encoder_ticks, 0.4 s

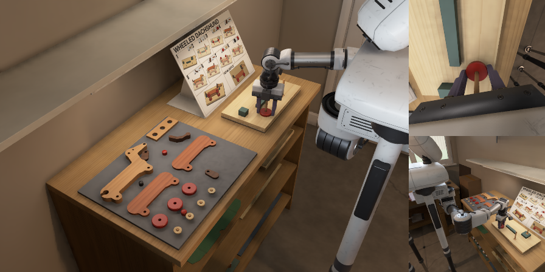R joints 98 98 -93 118 -84 83 -85, 576 -270 40, 0 0 -100, -97 -25 0, 45. Torso joints 620. Base. Camera 88 900 956, 42 -64 -64, -84 -54 -1
3161,3168,989,3392,1092,2996,1086,45,620,0,0,2048

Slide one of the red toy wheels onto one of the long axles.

3161,3168,989,3392,1092,2996,1086,58,620,0,0,2048
